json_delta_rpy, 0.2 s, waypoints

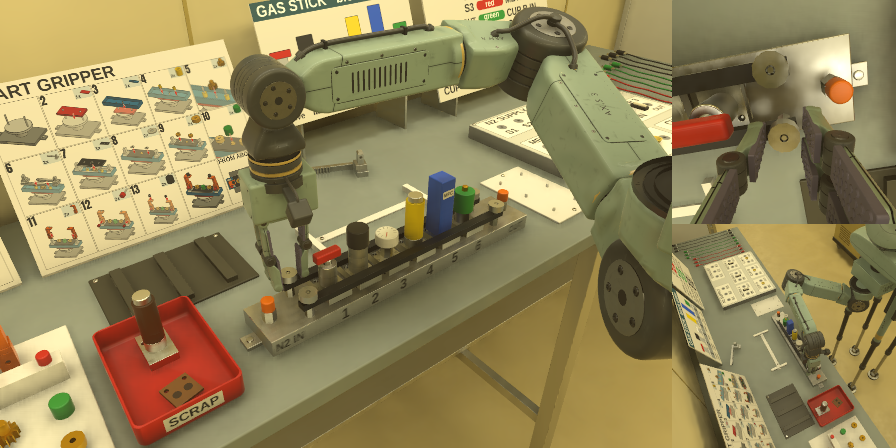R 620 187 75, 0 0 -100, 20 98 0, 28. Base. Camera 96 460 526, 69 -47 -55, -58 -81 -4

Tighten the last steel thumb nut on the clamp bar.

{"arm": {"position": {"x": 0.0, "y": -0.1, "z": 1.0}, "rotation": {"roll": 0.0, "pitch": 0.1, "yaw": 0.2}, "grip": 0.31}, "base": {"forward": -0.1, "left": -0.1, "turn_left": 0.0}}
